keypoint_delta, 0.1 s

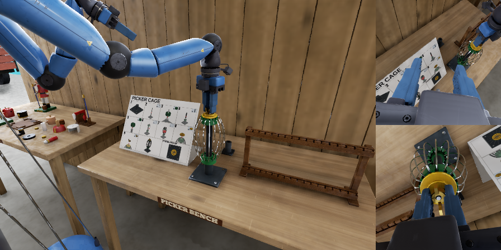R 76 254 737, 0 100 0, -71 0 70, 20. L -219 -6 886, 78 61 14, 18 0 -98, 49. Base. Camera 1309, -1 40 92, 100 3 0

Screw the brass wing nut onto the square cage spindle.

R500500500496501504504501497 L500500500 B500500500
